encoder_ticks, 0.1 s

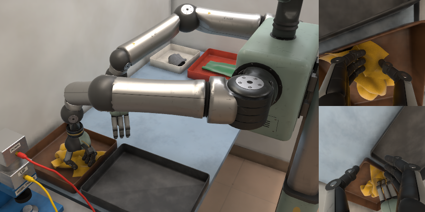R joints 99 -13 -119 61 -66 22 37, 562 102 132, 0 0 -100, -65 76 0, 60, tips 0 -40 145, 23 38 146, 0 38 146, -23 38 147. L joints 91 23 -125 61 -59 16 20, 645 257 39, 0 0 -100, 38 93 0, 30, tips 0 25 145, 23 -23 146, 0 -23 146, -23 -23 146. Torso joints 777. Base. Camera -63 920 933, 40 -72 -56, -88 -48 0
3179,1896,697,2746,1297,2302,2466,60,0,-40,145,23,38,146,0,38,146,-23,38,147,3082,2310,626,2744,1374,2234,2278,30,0,25,145,23,-23,146,0,-23,146,-23,-23,146,777,0,0,2048

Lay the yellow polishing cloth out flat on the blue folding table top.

3179,1896,697,2745,1297,2302,2465,61,0,-40,145,23,38,146,0,38,146,-23,38,147,3080,2313,628,2743,1374,2233,2283,30,0,24,145,23,-23,146,0,-23,146,-23,-23,146,777,0,0,2048
